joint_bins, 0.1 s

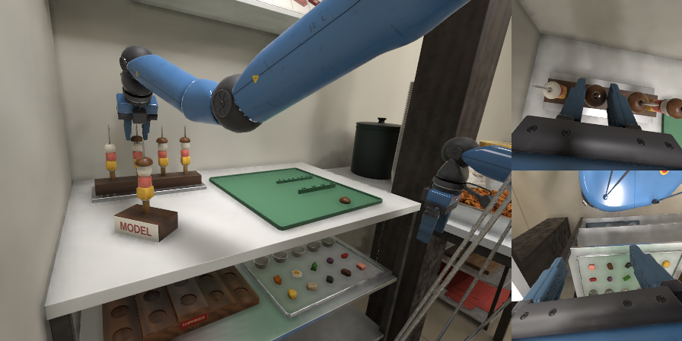R joints 5 -44 141 0 -94 -5, 192 -224 816, 7 0 -100, 0 100 0, 94. L joints 15 51 59 13 -78 158, 802 360 1014, 57 -8 -82, -13 -99 0, 34. Torso joints 657. Camera -2 560 1129, 75 -61 -26, -62 -78 6

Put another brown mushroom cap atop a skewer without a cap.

128 128 128 128 128 128 255 128 128 127 128 129 128 77 128
